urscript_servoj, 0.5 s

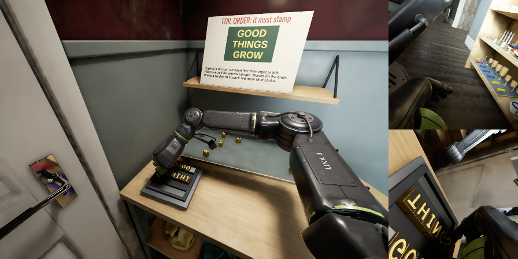R joints 99 43 -102 87 140 -61 -114, 507 -104 893, 38 35 -86, -67 74 1, 7, tips 15 32 123, 15 64 125, 6 45 63, -10 43 56, -22 42 51. L joints 20 0 128 34 62 67 36, -62 380 401, -65 51 -56, 66 75 -7, 96, tips 15 12 123, 21 -106 124, 4 -106 125, -13 -107 122, -28 -104 102. Torso joints 306. Base. Head -26 31. Camera 102 -39 1298, 77 -38 -51, -44 -90 0
servoj([1.7219, 0.7547, -1.7864, 1.5098, 2.4486, -1.0671, -1.9921]) # right
rq_move(236) # right
set_thumb([0.015, 0.032, 0.123]) # right
set_index([0.015, 0.064, 0.125]) # right
set_middle([0.006, 0.045, 0.063]) # right
set_ring([-0.010, 0.043, 0.056]) # right
set_little([-0.022, 0.042, 0.051]) # right
servoj([0.3473, 0.0013, 2.2288, 0.5948, 1.0797, 1.1744, 0.6219]) # left
rq_move(0) # left
set_thumb([0.015, 0.012, 0.123]) # left
set_index([0.021, -0.106, 0.124]) # left
set_middle([0.004, -0.106, 0.125]) # left
set_ring([-0.013, -0.107, 0.122]) # left
set_little([-0.028, -0.104, 0.102]) # left
set_torso([0.306])
set_base([0.000, 0.000, 0.0000])
set_head([-0.4524, 0.5350])

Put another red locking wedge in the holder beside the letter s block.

servoj([1.7179, 0.7574, -1.7858, 1.5120, 2.4460, -1.0664, -1.9936]) # right
rq_move(255) # right
set_thumb([0.014, 0.035, 0.122]) # right
set_index([0.015, 0.061, 0.124]) # right
set_little([-0.021, 0.041, 0.051]) # right
servoj([0.3477, 0.0008, 2.2288, 0.5962, 1.0798, 1.1739, 0.6215]) # left
